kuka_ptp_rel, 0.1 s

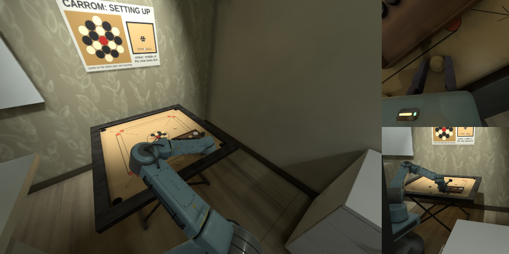R joints -36 71 -81 124 -40 -79 -66, 575 -130 518, 59 -10 -80, -17 -99 0, 34. Torso joints 121. Base. Camera 22 152 1128, 77 -30 -56, -36 -93 0

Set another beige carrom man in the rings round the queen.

GRIP(26.7)
